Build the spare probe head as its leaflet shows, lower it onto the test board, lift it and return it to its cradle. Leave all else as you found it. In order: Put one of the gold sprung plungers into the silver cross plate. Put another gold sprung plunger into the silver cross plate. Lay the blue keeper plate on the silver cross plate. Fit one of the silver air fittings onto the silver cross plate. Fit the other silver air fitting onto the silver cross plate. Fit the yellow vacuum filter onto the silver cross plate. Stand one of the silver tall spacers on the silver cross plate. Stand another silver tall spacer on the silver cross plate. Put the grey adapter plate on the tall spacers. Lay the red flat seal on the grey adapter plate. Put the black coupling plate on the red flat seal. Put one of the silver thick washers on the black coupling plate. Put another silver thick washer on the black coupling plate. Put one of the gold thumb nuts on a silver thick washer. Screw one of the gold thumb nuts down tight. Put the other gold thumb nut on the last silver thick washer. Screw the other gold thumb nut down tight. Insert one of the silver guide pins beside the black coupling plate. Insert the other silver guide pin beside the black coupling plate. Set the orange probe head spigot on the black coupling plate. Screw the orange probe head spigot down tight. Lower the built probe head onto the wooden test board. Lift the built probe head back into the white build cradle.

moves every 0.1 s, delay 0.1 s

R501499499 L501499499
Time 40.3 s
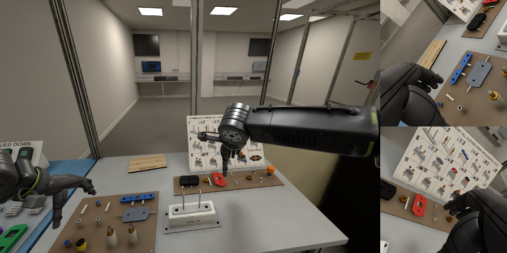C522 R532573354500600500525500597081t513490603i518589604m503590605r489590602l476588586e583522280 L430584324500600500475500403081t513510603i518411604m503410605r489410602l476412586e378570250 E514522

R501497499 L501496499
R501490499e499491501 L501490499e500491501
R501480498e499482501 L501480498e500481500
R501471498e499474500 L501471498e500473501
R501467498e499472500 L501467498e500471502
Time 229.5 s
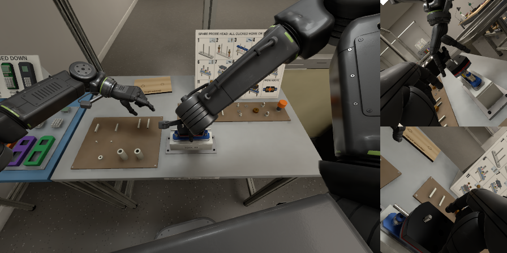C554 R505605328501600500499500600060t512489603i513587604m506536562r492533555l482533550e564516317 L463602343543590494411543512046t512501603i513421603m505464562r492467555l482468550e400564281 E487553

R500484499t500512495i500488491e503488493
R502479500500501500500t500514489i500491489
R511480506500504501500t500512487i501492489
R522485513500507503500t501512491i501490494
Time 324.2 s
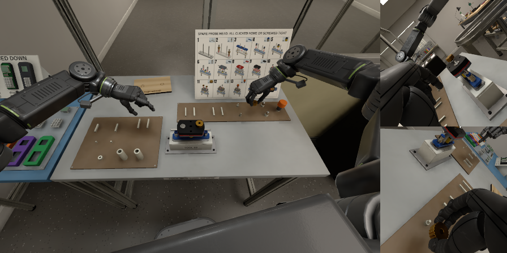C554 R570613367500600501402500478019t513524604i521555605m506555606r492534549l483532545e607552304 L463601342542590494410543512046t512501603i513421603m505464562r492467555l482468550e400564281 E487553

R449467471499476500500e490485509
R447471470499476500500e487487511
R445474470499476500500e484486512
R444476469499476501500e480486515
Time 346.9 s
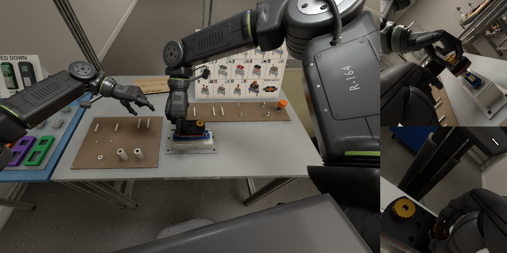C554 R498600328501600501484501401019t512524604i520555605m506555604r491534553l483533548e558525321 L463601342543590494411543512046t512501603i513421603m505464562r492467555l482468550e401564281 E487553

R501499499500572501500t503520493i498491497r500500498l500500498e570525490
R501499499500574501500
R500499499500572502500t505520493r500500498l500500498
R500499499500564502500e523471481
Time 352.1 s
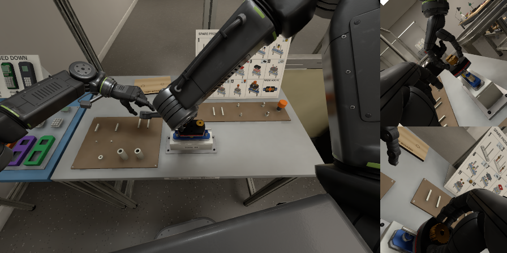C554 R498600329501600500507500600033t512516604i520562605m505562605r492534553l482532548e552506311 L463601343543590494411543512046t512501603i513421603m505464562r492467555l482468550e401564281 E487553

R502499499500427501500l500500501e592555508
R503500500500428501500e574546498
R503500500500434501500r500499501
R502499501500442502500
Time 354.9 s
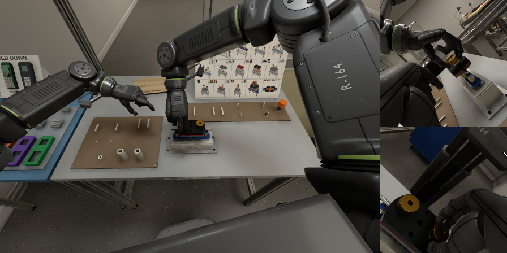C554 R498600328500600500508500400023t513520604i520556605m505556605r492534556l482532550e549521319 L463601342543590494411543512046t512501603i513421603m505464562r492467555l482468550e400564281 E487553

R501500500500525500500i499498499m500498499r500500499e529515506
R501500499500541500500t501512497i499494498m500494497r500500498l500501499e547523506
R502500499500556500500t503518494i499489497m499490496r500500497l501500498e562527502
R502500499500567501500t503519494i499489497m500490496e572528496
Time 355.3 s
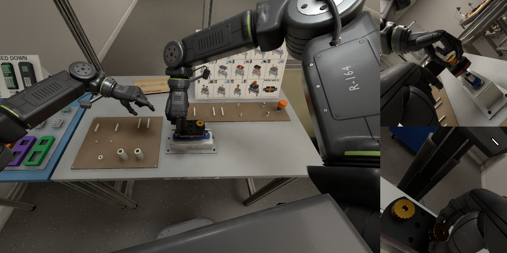C554 R498600328501600500484501401021t512522604i520555605m505555605r492534555l482533550e558525321 L463602342543590494411543512046t512501603i513421603m505464562r492467555l482468550e401565281 E487553

R502499499500572501500t504520493i498489497m500490496r500500497l501500498e568522490
R502499499500574501500t504519494l500500498e560510484
R501499499500573501500m499489496r500500498l500500498
R501499499501567502500t505518494r500500498l500500498e526472480
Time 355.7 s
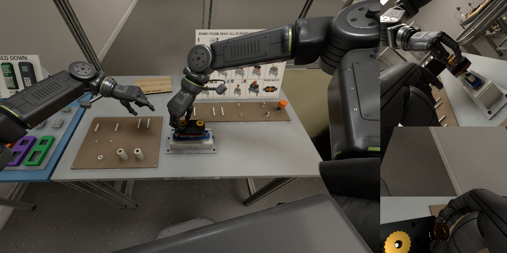C554 R498601328502600501420502439019t511524604i520555605m506555605r492534552l483533547e579532319 L463601342543590494411543512046t512501603i513421603m505464562r492467555l482468550e400564281 E487553

R500499499501560502500
R500499499501552502500r500500498l500500498e470429477
R501499498500542502500e463436480
R502499497499533501500t502520494m500492497r500501498l500501499
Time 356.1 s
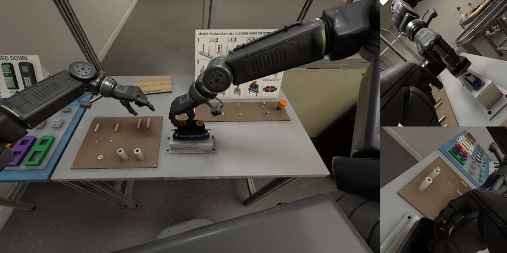C554 R497601329501600501401501512019t514523604i520554605m505553605r492533549l482533545e578512311 L463601343542590494410543512046t512501603i513421603m505464562r492467555l482468550e400565281 E487553

R501499497499527501500
R501499498500525501500
R501499499501525501500e521533511
R501499499501528500500t503519494i499490497r499501499l500501499e517537513
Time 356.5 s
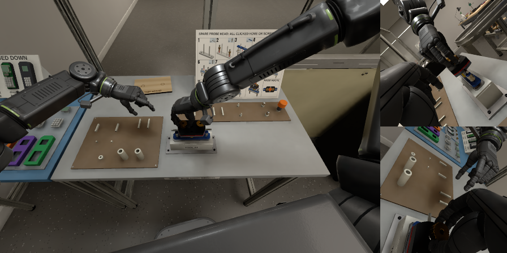C554 R498600328501600500408501539019t512523604i520554605m505553605r492534548l482534544e579512310 L463602343543590494411543512046t512501603i513421603m505464562r492467555l482468550e401565281 E487553

R501500499500540500500e507539516
R501499499500555500500t502517494
R500499500500567500500t503516495i498490497m500492497r500501499e461511519
R500499499501572500500i498491497e436486513
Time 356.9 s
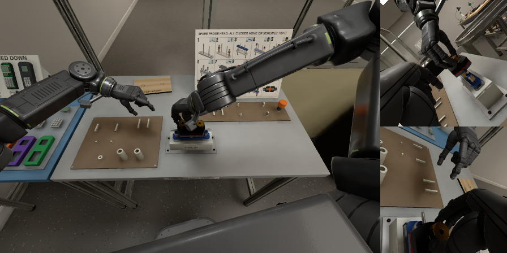C554 R498600328501600499430501572019t512523604i520554605m505554605r491535547l482535543e582523314 L463601342542590494410543512046t512501603i513421603m505464562r492467555l482468550e400564281 E487553

R500499498501574500500e415462500
R500499498502574499500e406452487
R500499499502575499500t503518494i499490497e408457478
R500498499502575498500e416469474
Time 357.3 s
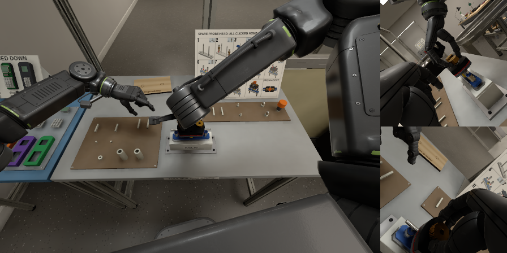C554 R498601328499600498503502600019t512523604i520554605m505554605r492536547l482535543e560515316 L463601342542590494410543512046t512501603i513421603m505464562r492467555l482468550e400565281 E487553

R501498499501575499500t503520493m500491496e428481474
R500498499500575499500
R501499499500574500500e458506491
R501499498500572500500e463508492
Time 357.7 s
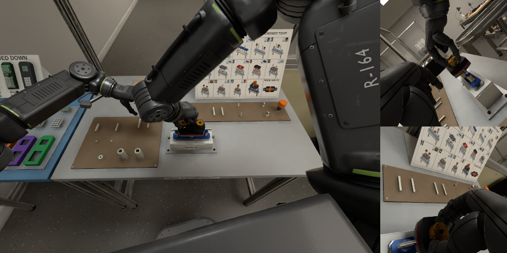C554 R498600329500600501576500565019t512523604i521554605m505554605r492536547l482535543e537506309 L463601343543590494411543512046t512501603i513421603m505464562r492467555l482468550e401564281 E487553

R500499498500563500500t504519494e467504489
R500498498499550500500e473503490
R500498498499532500500
hold
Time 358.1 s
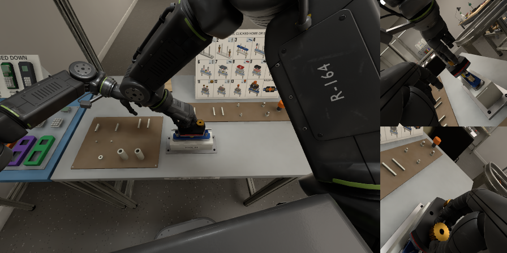C554 R498600329500600501600500499019t511523604i521554605m505554605r492536547l482535543e526508306 L463601342543590494411543512046t512501603i513421603m505464562r492467555l482468550e401564281 E487553

hold
hold
Rt505519494
hold
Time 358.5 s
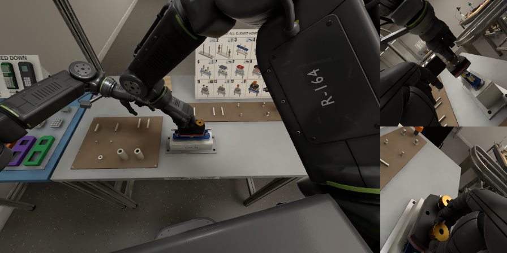C554 R498600328500600500599500485019t512523604i521554605m505554605r492536547l482535543e524508305 L463601342543590494411543512046t512501603i513421603m505464562r492467555l482468550e401564281 E487553

R501499499500499500500t502510498i499495499m500496499
R501499499500496500500t499500500i500499500m500500501
R501500499500489500500t499499500i500501500m500501500e504501503
R501500499500478500500t499499500i500501500m500502500e510502506
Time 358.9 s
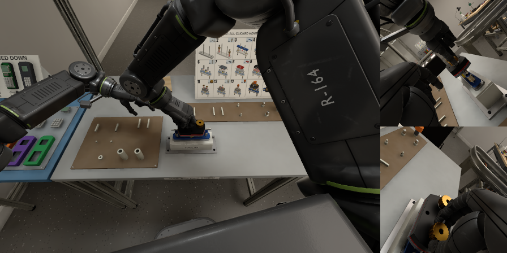C554 R498600328501600500599500486020t513522604i521555606m505554606r492536547l482535543e524508305 L463601342543590494411543512046t512501603i513421603m505464562r492467555l482468550e401564281 E487553

R501500499500464500500t499498499i500502499m500502499e518502510
R501500500500448500500t500497500i500502500m500503500e527502514
R501499500500436501500t500495500i500506500m500507500r500500502l500500502
R501499499500430501500t501497500i499505500m500505500r500499503l500499503e526486499
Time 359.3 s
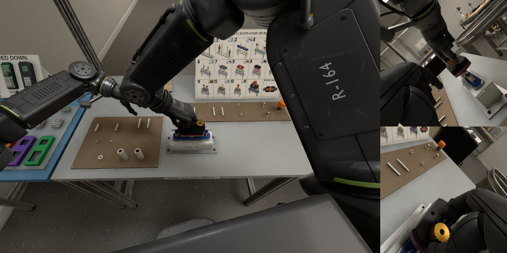C554 R498600328501600500598499519025t512520604i521557605m505557605r492536547l482535543e529508307 L463601342543590494411543512046t512501603i513421603m505464562r492467555l482468550e401564281 E487553

R500499498500428500500r500498506l500498505
R500499497500427500500e543494506
R501499498500427500500l500500503e559505515
R501500498500427500500r500500502l501500501e572514519
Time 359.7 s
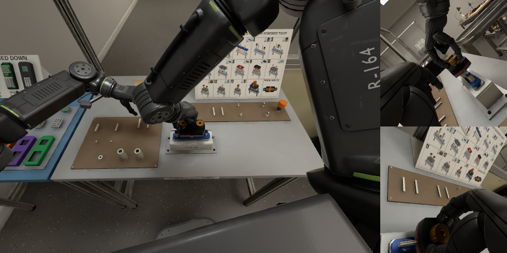C554 R498600329501600500555500583033t513517604i520562605m505562605r492534552l482533547e538504308 L463601343543590494411543512046t512501603i513421603m505464562r492467555l482468550e401565281 E487553

R502500499500427501500r500500502l501500501e584529520
R501500498500427501500l500500501e594545518
R502499498500427501500r500500502l500500501e597558513
R503500499500427501500l500500501e585555503
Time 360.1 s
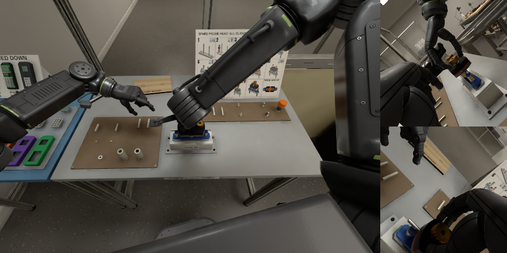C554 R497600328501600499477501597033t513517604i520562605m505562605r492534554l482533549e563511314 L463601343543590494411543512046t512501603i513421603m505464562r492467555l482468550e401564281 E487553

R504500501500431501500
R503500501500439501500
R501499501500447502500e514500493
R498498502500451502500e513519501
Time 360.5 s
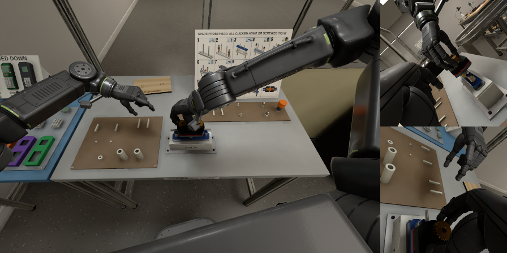C554 R498601327502600500411502546033t513517604i520562605m505562605r492534556l482533550e585522313 L463601342542590494410543512046t512501603i513421603m505464562r492467555l482468550e400565281 E487553

R498498502500451502500e516545508
R499499502499448502500
R501499500499442501500
R501499499498435501500
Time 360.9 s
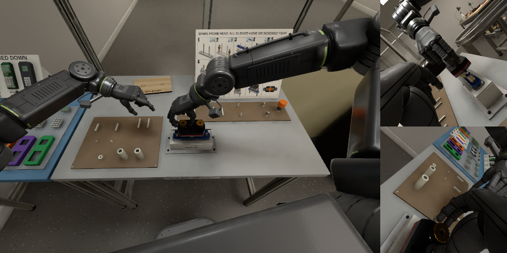C554 R498600329502600501400502500033t513517604i520562605m505562605r492534556l482533550e589531315 L463601343543590494411543512046t512501603i513421603m505464562r492467555l482468550e400564281 E487553

R500499498499430501500e467532520
R499499497498427501500
R498499498498426501500e442503519
R498500497498426500500e427469513
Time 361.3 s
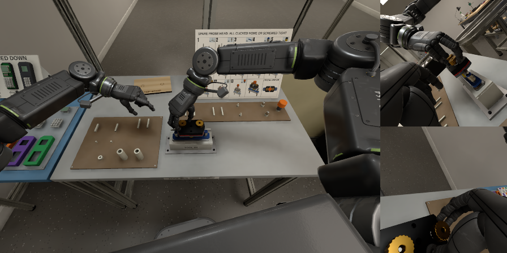C554 R498600328501600501426502432033t513517604i520562605m505562605r492534556l482533550e581544320 L463601342542590494410543512046t512501603i513421603m505464562r492467555l482468550e400564281 E487553

R499500498499433500500e419439502
R500498499500445499500e416427490
R501497501501464499500e435442485
hold
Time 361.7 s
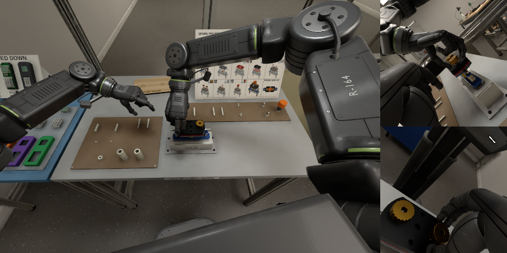C554 R497601327499600499494499400033t513517604i520562605m505562605r492534556l482533550e559531322 L463601342543590494411543512046t512501603i513421603m505464562r492467555l482468550e400564281 E487553

hold
hold
hold
hold
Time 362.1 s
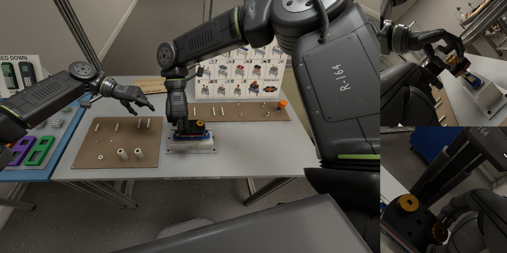C554 R498600328500600500510500400033t513517604i520562605m505562605r492534556l482533550e549522320 L463601342543590494411543512046t512501603i513421603m505464562r492467555l482468550e401564281 E487553

Rt500503500i500497500m500496500
Rt500504500i500496500m500495500
Ri500496500m500495500
R502500499500502500500t500503500i500496500m500495500
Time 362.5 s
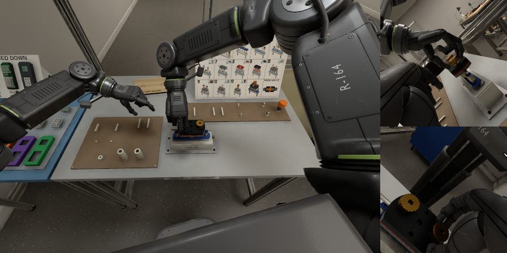C554 R498600328500600500510500400028t513519604i520560605m505559605r492534556l482533550e549522320 L463601342543590494411543512046t512501603i513421603m505464562r492467555l482468550e401564281 E487553

R501500499500504500500t500503500i500496500m500496500e505505502
R501500499500508500500i500496500m500499500e510507503
R501499499500515500500t500499500i500501500m500499499e518511505
R501500499500525500500t500507498i499498499m500495498r500500499e529515506
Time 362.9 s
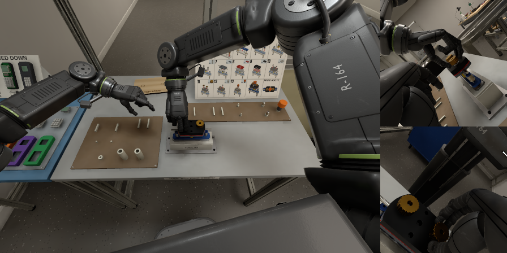C554 R498600328500600500506500400022t513521604i520556605m505556606r492534556l482533550e551522320 L463601342543590494411543512046t512501603i513421603m505464562r492467555l482468550e401564281 E487553

R501500499501541500500t501514496i499494498m500491497r500500497l500500498e547521505
R502500499501556500500t501515496i499493498l501500498e562526502
R502499499501567501500t502515496i499492498m499492497e572529496
R502499500500572501500t503517495m499491497r500500498l501501498e568522490
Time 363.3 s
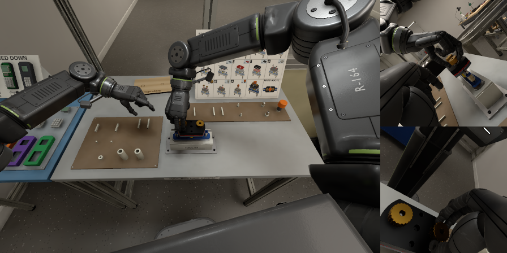C554 R498601328501600501469501405020t512522604i520555605m506554605r492534553l482533548e563528321 L463601342543590494411543512046t512501603i513421603m505464562r492467555l482468550e401564281 E487553

R502499500500574502500t504518495i499492498m499490496r500500498e558508484
R501499500500573502500r500500498l500500498e542489481
R501499499500567502500r500500498l500500498e525475481
R500499498500559502500
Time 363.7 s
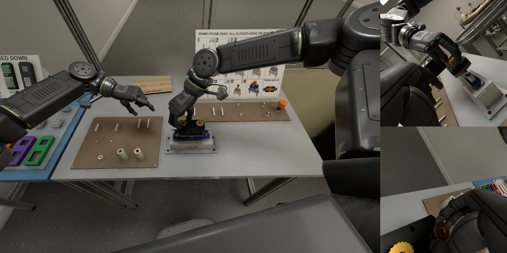C554 R498601329502600501406502466019t512524604i520555605m505555605r492534551l482534546e585529316 L463601343543590494411543512046t512501603i513421603m505464562r492467555l482468550e400565281 E487553

R500499498501552502500i498491497r500500498l500500498
R501499498500542502500e463434480
R501499497500533501500
R501499497499527501500t501517494m500491496r500501499l500501499
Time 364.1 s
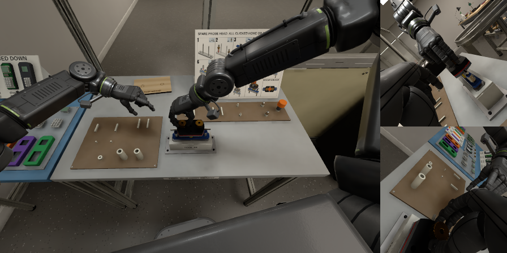C554 R497601329501600501402501517019t513523604i520555605m505554605r492534549l482534544e577512311 L463601343542590494410543512046t512501603i513421603m505464562r492467555l482468550e400565281 E487553

R501499498500525501500t501515495i499492498m500492497
R501499500500526501500t502518495i499492498r500501499e521533511
R501499500501528500500t503517494m500491496l500501499e517537513
R500499499501541500500t503517495m500490496r499501499e507539516
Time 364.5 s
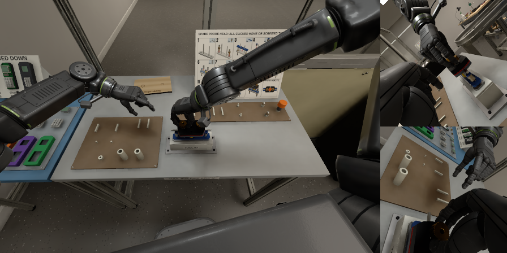C554 R498601328500600500411500545019t512523604i520555605m505554605r492534548l482534543e580515311 L463602342543590494411543512046t512501603i513421603m505464562r492467555l482468550e400565281 E487553

R500499499501555500500
R500499499501567501500e462512519
R500499499501572501500e437487513
R500499499501574500500e416462500
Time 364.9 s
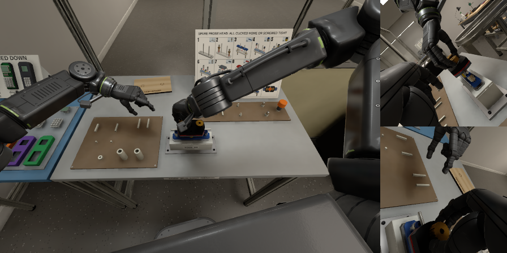C554 R498600328501600499445501584019t512523604i520555605m505554605r491535547l482535543e579524316 L463601342542590494410543512046t512501603i513421603m505464562r492467555l482468550e400564281 E487553

R500499499501574499500e406453487
R500499499501575499500e408457478
R501498499501575498500e415467473
R501498499501575499500e426479473
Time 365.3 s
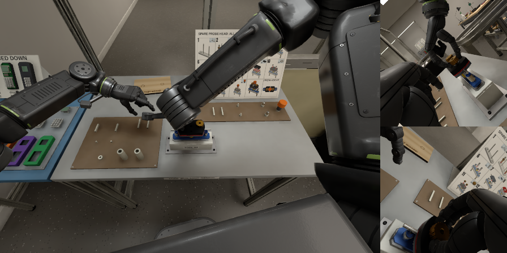C554 R498601328499600499523501597019t512523604i520555605m505554605r491535547l482535543e553511315 L463601343543590494411543512046t512501603i513421603m505464562r492467555l482468550e400564281 E487553

R500498499501575499500
R500499499501575499500e458507491
R501499498500573500500e464509493
R500499498499563500500e469505490
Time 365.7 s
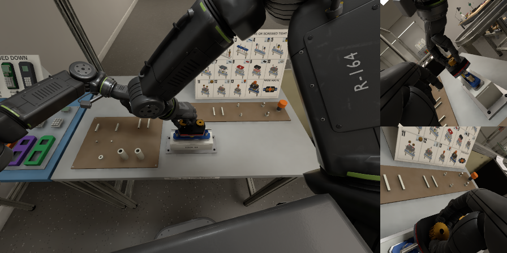C554 R498601329500600501587500549019t512523604i520555605m505554605r491535547l482535543e533507309 L463601343543590494411543512046t512501603i513421603m505464562r492467555l482468550e401565281 E487553

R500499497499550500500e475502490
R500499498499532500500
hold
hold
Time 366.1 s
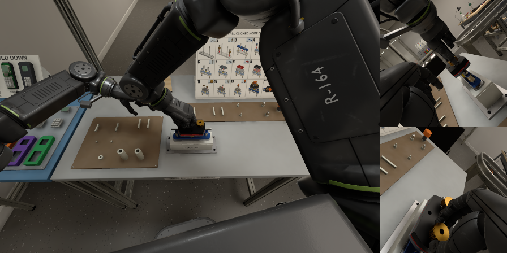C554 R498601329500600501599500490019t512523604i520554605m505554605r491535547l482535543e525508305 L463601343543590494411543512046t512501603i513421603m505464562r492467555l482468550e401564281 E487553

hold
hold
R501499498500497500500t502514496i499494498m500493497r500501500
R501499499500493500500t501505499i500498499m500498499
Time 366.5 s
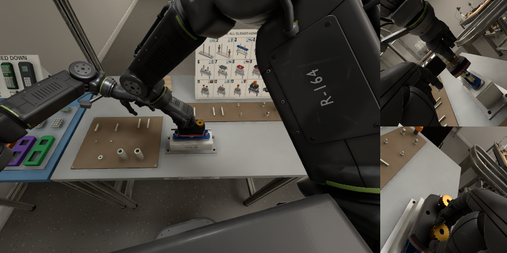C554 R498601328500600500599500484019t512523604i520555605m505554605r491535547l482535543e524508305 L463601342543590494411543512046t512501603i513421603m505464562r492467555l482468550e401564281 E487553

R501499499500483500500t500499500i500501500m500501500r500499500e507501504
R501499499500472500500t500498500i500501500m500501500r500499500e514502508
R502500499500456500500t499498500i500501500m500502500e524503513
R501500500500442500500t499498500i500502500m500502500e527498511
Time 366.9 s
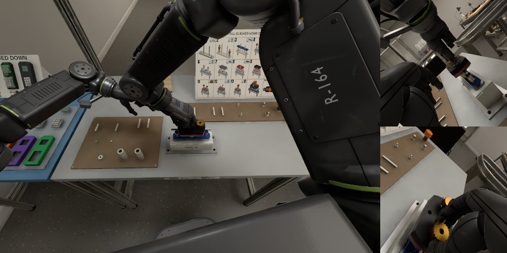C554 R498600328501600500600499499022t512521604i520557605m505556605r491535547l482535543e526508306 L463601343543590494411543512046t512501603i513421603m505464562r492467555l482468550e401564281 E487553

R501500499500432500500t500495500i500505500m500506500r500500501l500500501
R500499499500428500500e526483496
R501499498500427500500r500499505l501498504e535486499
R501499497500427500500t500499500r500499504l501497504e553500511
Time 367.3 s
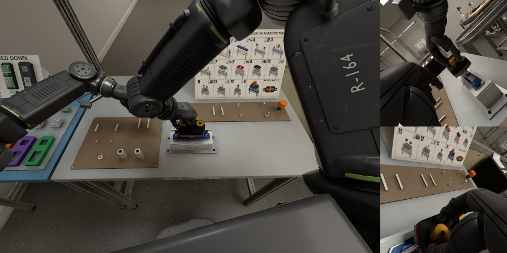C554 R498601329500600500578500563031t512517604i520560605m505561605r491535548l481535543e534506308 L463602342543590494411543512046t512501603i513421603m505464562r492467555l482468550e401565281 E487553

R501499498500427500500i500501500l501498505
R501500498499427501500r500500502e577521520
R501500498499427501500r500500502e590536520
R501500498500427501500l500500501e599554518
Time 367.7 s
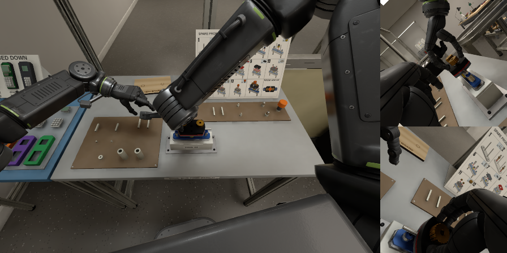C554 R498600329501600500507500600034t512516604i520562605m505562605r491534552l482533548e552506311 L463601343543590494411543512046t512501603i513421603m505464562r492467555l482468550e401564281 E487553

R503499499501427501500r500500502l500500501e593557508
R503500501501428501500l500500501e574545498
R503500501500435501500
R501500501500443501500r500500501e520502492
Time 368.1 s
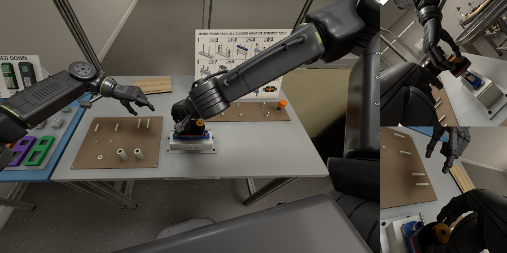C554 R498601328502600499432502573034t512516604i520562605m505562605r492534555l482533550e580521315 L463601342542590494410543512046t512501603i513421603m505464562r492467555l482468550e400564281 E487553

R500498501500449502500e511507497
R498498502500451502500e514531505
R499498502499450502500
R501499500499446501500
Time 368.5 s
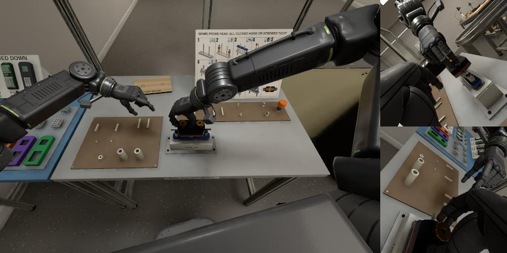C554 R498601328502600501402502520034t512516604i520562605m505562605r492534555l482533550e587525313 L463601343543590494411543512046t512501603i513421603m505464562r492467555l482468550e401564281 E487553

R501499499498438501500
R500499498498432501500
R499499498498428501500e460531521
R498499498498427501500e449516520
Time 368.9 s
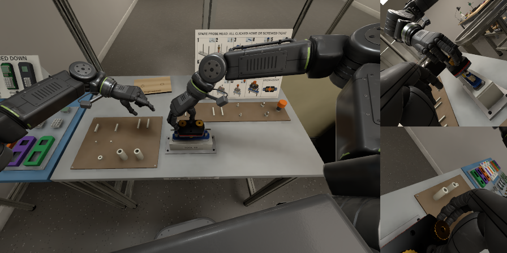C554 R498601329502600501410502457034t512516604i520562605m505562605r492534555l482533550e586540318 L463601342542590494410543512046t512501603i513421603m505464562r492467555l482468550e400564281 E487553

R498499497498426501500e436490517
R498499497499429500500e423454508
R499499498499439500500e418432496
R501498500501454499500e424431486
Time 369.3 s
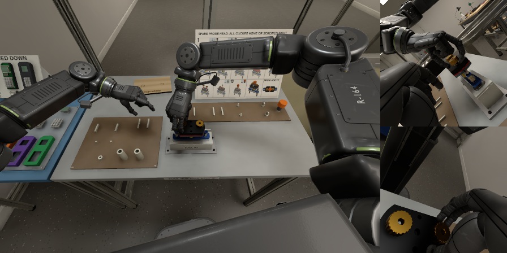C554 R498601328499600500469500405034t512516604i520562605m505562605r492534555l482533550e568540323 L463601342542590494410543512046t512501603i513421603m505464562r492467555l482468550e400564281 E487553

R502497502501473499500e447454486
hold
hold
hold
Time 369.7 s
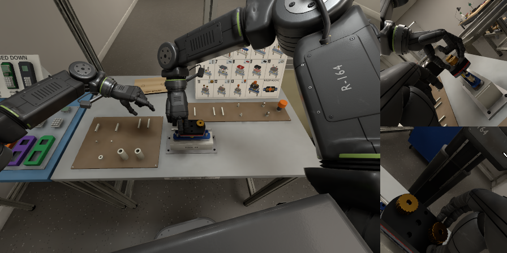C554 R498600328500600500509500400034t512516604i520562605m505562605r492534555l482533550e550522320 L463601342543590494411543512046t512501603i513421603m505464562r492467555l482468550e401564281 E487553

hold
Rt500501500m500499500
Rt500505500i500496500m500495500
hold
